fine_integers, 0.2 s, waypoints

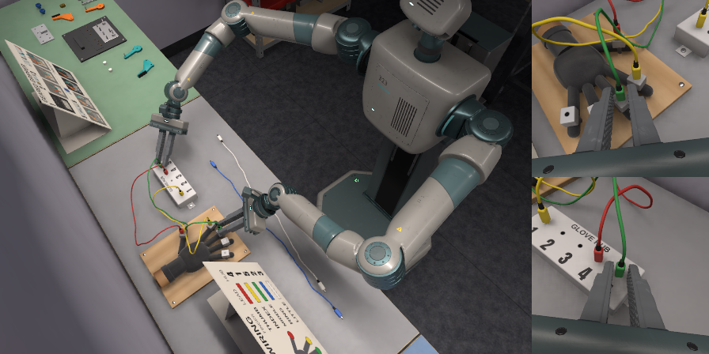R 732 -477 854, 65 41 -64, 53 -84 -1, 19. L 700 -116 868, 65 -40 -64, -52 -85 0, 19. Camera 867 437 2032, -28 -45 -85, -80 59 -5
73192,-47741,85429,-25423,-7333,-11862,1896,70041,-11559,86825,25553,-7261,11935,1896

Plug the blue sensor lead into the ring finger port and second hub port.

72291,-48226,86299,-25426,-7329,-11857,1952,68530,-10247,88374,25691,-7399,11744,1896
